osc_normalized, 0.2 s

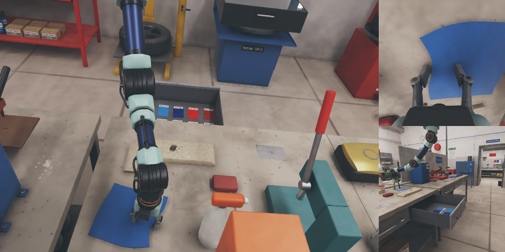R 502 -120 182, -4 -5 -100, -63 -77 7, 57. Base. Camera 930 -279 1001, -64 39 -66, 44 89 11

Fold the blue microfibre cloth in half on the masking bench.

[-0.007, -0.011, 0.015, 0.084, -0.076, -0.001, -0.14, 0.000, 0.000, 0.000]
